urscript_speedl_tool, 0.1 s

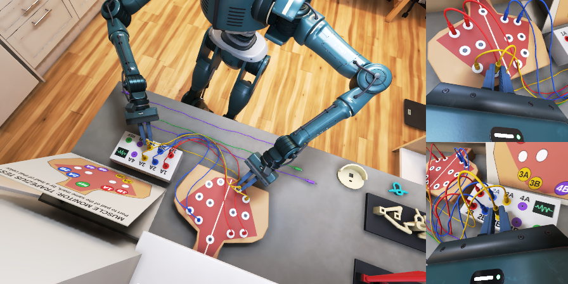R -196 754 322, 18 59 -79, -98 0 -22, 11. L 156 761 163, -57 70 -44, -61 0 79, 11. Base. Camera 1632, 6 92 40, 100 -6 0

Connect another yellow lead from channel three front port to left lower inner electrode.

speedl(in_tool([0.000, 0.000, 0.000, 0.00, 0.00, 0.00]), a=5) # right
rq_move(255) # right
speedl(in_tool([-0.006, -0.006, 0.009, 0.01, 0.26, 0.01]), a=5) # left
rq_move(254) # left
set_base([0.000, 0.000, 0.00])
